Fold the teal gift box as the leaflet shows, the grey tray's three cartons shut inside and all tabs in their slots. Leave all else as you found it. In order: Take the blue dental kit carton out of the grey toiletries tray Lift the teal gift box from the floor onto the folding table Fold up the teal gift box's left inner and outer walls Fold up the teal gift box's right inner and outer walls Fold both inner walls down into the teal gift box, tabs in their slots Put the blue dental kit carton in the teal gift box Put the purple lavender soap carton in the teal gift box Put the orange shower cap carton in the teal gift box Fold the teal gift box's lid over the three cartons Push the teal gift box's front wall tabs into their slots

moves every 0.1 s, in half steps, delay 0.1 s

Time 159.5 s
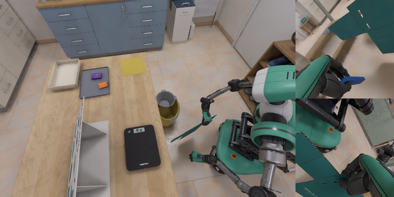C557 R621795378478597487551500414000t515538624i521550625m504550626r488551620l472548609e688745444 L594820310499600500590501456009t515467624i521442626m504443626r488450622l473448609e643714241

R500462500e508448486 L500460500e527476499
R500454500e509442484 L499454498e525470500
R500446500e509440484 L500446500501500502500e522464499
R500446500e508442486 L500446500e520460498
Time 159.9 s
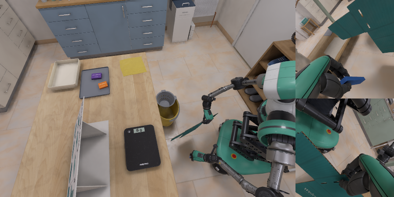C557 R620784378478597487552501414000t515538624i521550625m504550626r488551620l472548609e690734440 L593809310499600501590501456009t515467624i521442626m504443626r488450622l473448609e648707240

R500452500e508444486 L500452500e519466501
R502456499e508446486 L500456500e519468501
R500460500e507446484 L500460500e518470504
R500460500e507446484 L500460500e516468505
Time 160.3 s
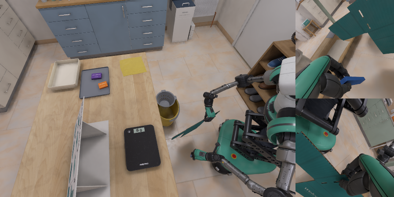C557 R620775378478597487552501414000t515538624i521550625m504550626r488551620l472548609e691722437 L593800310499600501590502456009t515466624i521442626m504443626r488450622l473448609e652700240

R500458500e507446484 L500458500e515466503
R500458500e507446484 L500458500e514466504
R500458500e507446484 L501458502e514466504
R502460499e507446484 L502460499e514466504
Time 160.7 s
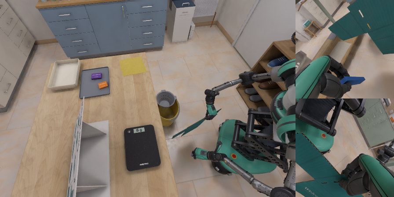C557 R620767378478597487551501414000t515538624i521550625m504550626r488551620l472548609e692710434 L593791310499600501590501456009t515466624i521442626m504443626r488450622l473448609e655693241

R502460499e507446484 L502460499e514466504
R500458500e507446484 L499458498e512464505
R500458500e505448484 L500458500e512464505
R500460500t503527488e506448485 L502460499e512466505
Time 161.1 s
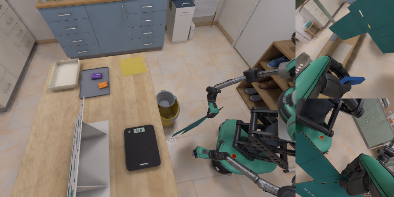C557 R620758378478597487551501414000t515538624i521550625m504550626r488551620l472548609e693699430 L593782310499600501590501456009t515466624i521442626m504443626r488450622l473448609e657685242

R503462501e506450485 L502460499e511466503
R502460499e506450485 L502460499e509464504
R500456500e505450484 L501458502e509464504
R500456500e505450484 L500458500e509464504
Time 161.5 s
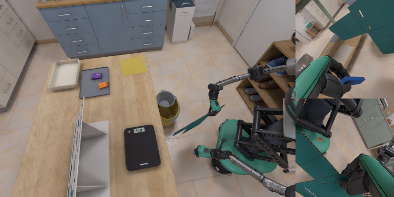C557 R621750378478597487552501414000t515538624i521550625m504550626r488551620l472548609e694688427 L593774310499600501590501456009t515466624i521442626m504443626r488450622l473448609e660678243

R500460500e503450485 L500460500e509464504
R502460499e503452485 L502458499e508464502
R502460499e504452486 L502458499e506464503
R501458502e504452486 L502458499e506462503
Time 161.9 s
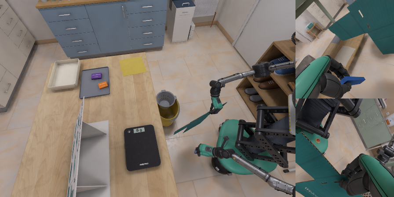C557 R621741378478597487552501414000t515538624i521550625m504550626r488551620l472548609e694677424 L593765310499600501590501456009t515466624i521442626m504443626r488450622l473448609e662670243

R500460500e503452485 L500462500e507464505
R500460500e501452486 L501460502499500498500e507466505
R502460499e501454486 L501460502e507464505
R502460499e503452485 L502460499e506464503
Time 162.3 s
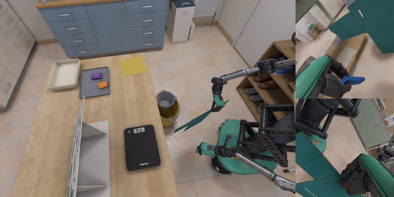C557 R621732378478597487551501414000t515538624i521550625m504550626r488551620l472548609e695667420 L594757310499600500590501456009t515466624i521442626m504443626r488450622l473448609e663662244

R502460499e501452486 L502460499e508462502
R500458500e501452486 L502460499e508462502
R500458500e501452486 L502458499e508462502
R500458500e500452484 L500458500e508462502
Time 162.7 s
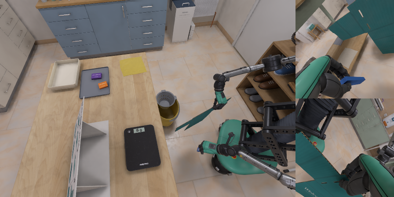C557 R621724378478597487552501414000t515538624i521550625m504550626r488551620l472548609e695657417 L594748310500600500590500457009t515466624i521442626m504443626r488450622l473448609e665654245

R502458499e501452486 L500456500e508462502
R503460501499500498500e500452484 L502458499e507464505
R502464499e498452483 L502464499e508466507
R500470500i498481491r501497499e498456483 L502472499e508470510
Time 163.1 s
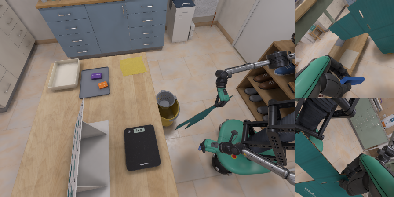C557 R621715378478597487552500414000t515538624i521550625m504550626r488551620l472548609e695646414 L594739310500600500590500456009t515466624i521442626m504443626r488450622l473448609e666646246

R500478500e499468487 L502480499e507480508
R502486499e501484490 L501486502e507490505
Re503498496 L500494500499500498500e505500502
Le502502499
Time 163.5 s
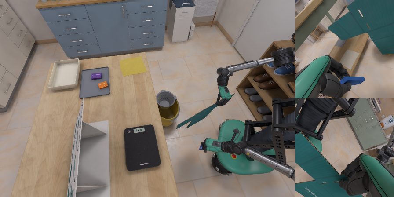C557 R621711378479597487552500414000t515538624i521549625m504550625r489550620l472548609e695642411 L594736310500600500590500456009t515466624i521442626m504443626r488450622l473448609e668643247

hold
L500496500t500493499
hold
hold
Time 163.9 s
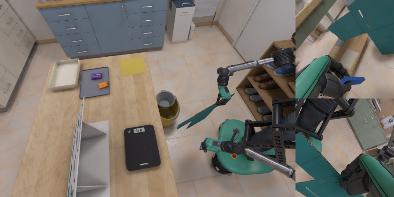C557 R621711378479597487552500414000t515537624i521549625m504550625r489550620l472548609e695642412 L594736310500600500590500456009t515467625i521442626m504443626r488450622l473448609e668644247

R499486503498508501500 L500488500t500495498i500504499m500503498
R501470506499518503500 L499478498t499496498
R505456509499526503500 L499466498t500497499
R506446511499532503500 L499458498t500495499
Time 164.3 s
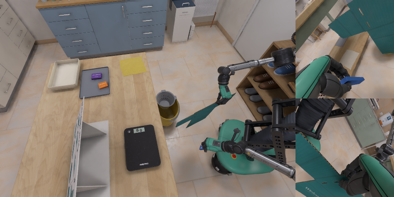C557 R621707379477597489544500410000t515537624i521549625m504550625r489550620l472548609e700645416 L594733310500600500590500456009t515467625i521443626m504443626r488450622l473448609e668642245

R504442511499536503500 L499454498t501491498i499505499
R502440512497538504500 L498454496t501489497
R500438512497538504500 L498454496t500492498
R499436514498536501500 L497452499500502500500t500494498i500504498
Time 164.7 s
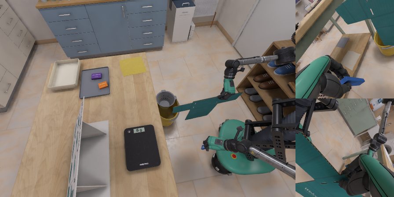C557 R622695381472596495519500402000t515537624i521549625m504550625r489550620l472548609e710649423 L594723309500600500590500457008t515466624i521443626m504443626r488450622l473448609e667636241

R501436518498536501500 L498450501t500496499
R501434522501538502500 L500448500500504500500
R499432523501538502500 L500446500500504500500t500493498
R499430523499536503500 L497444499500504500500t501490498i499505499
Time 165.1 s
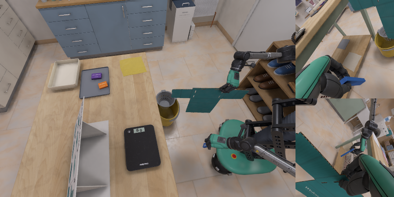C557 R622681386471596502491500400000t515537624i521549625m504550625r489550620l472548609e715649427 L594713309500600500589500455009t515467625i521443626m504443625r488450622l473448609e665629236

R498430526499536503500 L496442500500506500500t501490497
R498430526500538500500 L494442501500506500500i500506498m501504499
R500430525500538500500 L495442503500506500500t500493498
R499430523501536502500 L496444502500506500500t500495499i500506498m500504499
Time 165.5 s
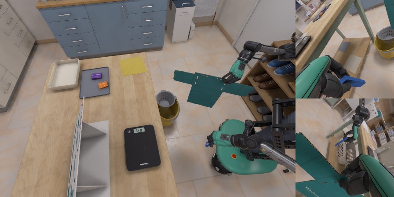C557 R622667392472595510464499407000t515538624i521549625m504550625r489550620l472548609e717648431 L593701309499600500587500451008t515466624i521443626m504443626r488450622l473448609e662621233

R501430522501536502500 L498442501500506500500i499505499
R499428523501538502500 L501440502499506498500t500495499i499504499
R497428524503538501500e479488500 L502440504499506498500t500495499i500503499m500502499
R496428523503536501500 L500442504502508499500t500496499
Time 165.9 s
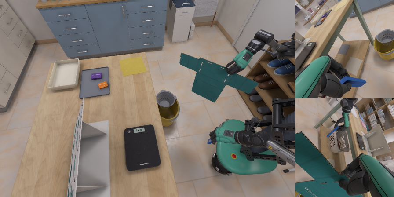C557 R622651397474595518440499420000t515538624i521549625m504550625r489550620l472548609e715645432 L592688310500600499585500448009t515467625i521443626m504444626r488450622l473448609e660611230

R497430520501536502500 L500442504502508499500t500497499
R496430518501538502500 L499442503500506500500
R496432518501538502500 L497444506500506500500i500502499
R498436517501536502500 L497448511500508500500
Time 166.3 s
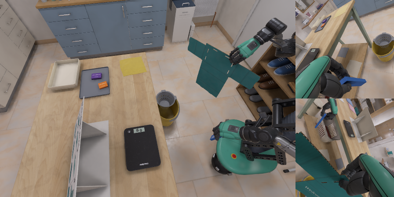C557 R621637402480595525420499440000t515538624i521549625m504550625r489550620l472548609e708641432 L592676310499600500582500443009t515468625i521443626m504444626r488450622l473448609e658601229

R498438517500536504500t503526489i498481490r500497498 L498454513500508500500t501496499
R498440517499536507500 L496458514500508500500t501494499i499503499
R498442517498536508500 L495462516499508498500t501492498i499504499
R498444517498536508500 L496462518499508498500
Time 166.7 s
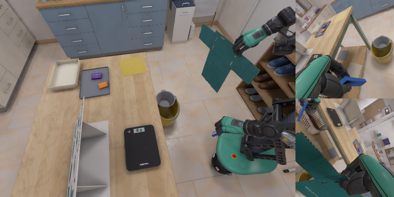C557 R621624406483594529407495463000t515537624i520549625m504549625r488550619l472548609e702636432 L592667313499600499579500438009t515467625i521443626m504444626r488450622l473448609e658600229

R498442517499536507500 L495464516500506500500t500494499
R498442517499536507500 L497464515502506499500t500495499
R499442514499536510500 L497464515500508500500t500496499i500504499
R500444512500536512500 L497464515500508500500t500497499i500503499
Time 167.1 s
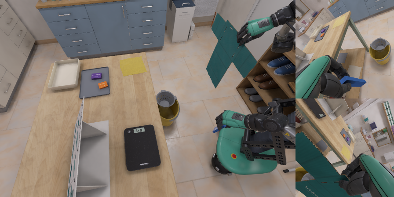C557 R621612410486594531401489490000t515537624i520549625m504549625r488549619l472548609e696630431 L591659317500600500576500435009t515467625i521443626m504443626r488450622l473448609e657603231

R503446510502534512500t503527488m501493496r500499500 L498468513500508500500
R506448511503534514500 L500470512500508500500t500497499
R507450508503534514500e487442526 L500470512500510500500
R507452505503532514500e503402564 L500470512500510500500
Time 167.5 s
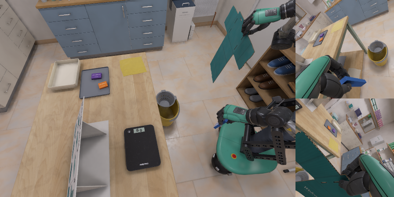C557 R621599412485592536404478518000t515537624i520549625m504549625r488550620l472548609e691621432 L590651320500600499571500429009t515468625i521443626m504444626r488450622l473448609e655606232

R507458508504530511500e510386568 L501474511500508500500t500495499
R503466510500524509500e513400548 L503480510500506500500t500494499i500503499
R501480506498514505500e509438525 L502488504
R501490502m500494496r500497499 L500494500
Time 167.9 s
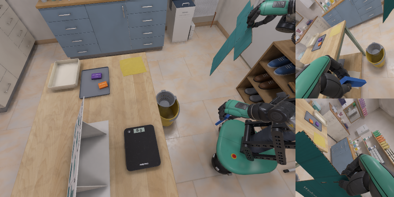C557 R622592414485590540411470534000t515537624i520549625m504549625r488550620l472548609e693602443 L591647322500600499567500426009t515467625i521443626m504444626r488450622l473448609e654608233

R502500499500500500500 Lt500496499
R500498500 Lt500497499i500503499
hold
Lt500497499i500502499
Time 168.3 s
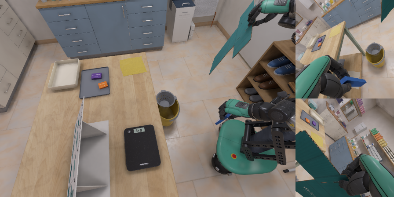C557 R622592414485591540411471534000t515537624i520549625m504549625r488549620l472548609e693601443 L591647322500600499567500426009t515468625i521443626m504444626r488450622l473448609e654608233

B501499501
Lt500495499 B502495503
Lt501493498i500503499 B505487508
Lt501491498i500504499 B509479513
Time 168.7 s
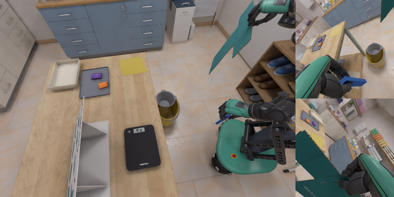C557 R622592414485590540410470533000t515537624i520549625m504549625r488549620l472548609e693601445 L591647322500600500568500426009t515467625i521443626m504444626r488450622l473448609e655608235

B513472517
Lt500493498m501503499 B516465521
Lt500494498 B519458526
Lt500495499 B522452530
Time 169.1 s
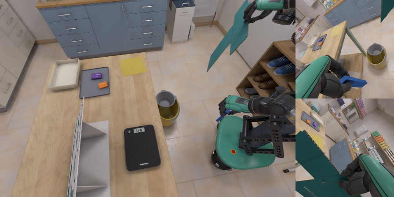C557 R618592423483590539409470528000t515537624i520549625m504549625r488549620l472548609e686601459 L592647329500600500572500430008t515466624i521443626m504443626r488450622l473448609e662608247

Lt500496499 B525447532
Li499504499 B527443535
Li499503499 B528440537
Rt502527488i499480490m501494497r501497498 Lm500502499 B529438539
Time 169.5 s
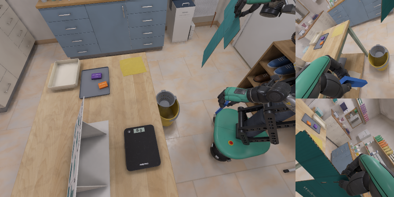C557 R610592437479590537406470519000t515537624i520549625m504549625r488549620l472548609e674601481 L594647341500600500578500438009t515467625i521443626m504444626r488450622l473448609e672608268

Lt500496499 B531436540
B531435540
Li500502499 B531435540
B530437539
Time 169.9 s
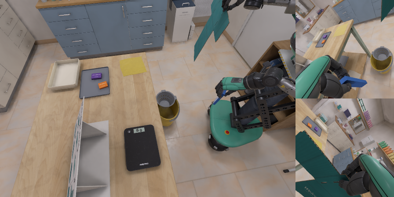C557 R599592454475591534405470508000t515537624i520549625m504549625r488549619l472548609e657601504 L594647357500600499585500447009t515467625i521443626m504444626r488450622l473448609e680608292

Li500503499 B529439538
Lt501494498 B527442536
Lt501493498 B525446533
Li500504499m500503498 B522451530
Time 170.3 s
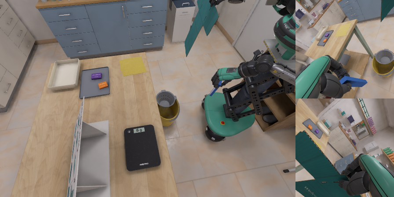C557 R586592468471591531404471497000t515537624i520549625m504549625r488549619l472548609e639601524 L592647371500600499590500457009t515467624i521443626m504443626r488450622l473448609e685608315

Rr500498499 Lt501492498i500505499 B520456527
Lt501491497i500506498m500504498 B517463523
B514470518
Lt500492498 B510477514
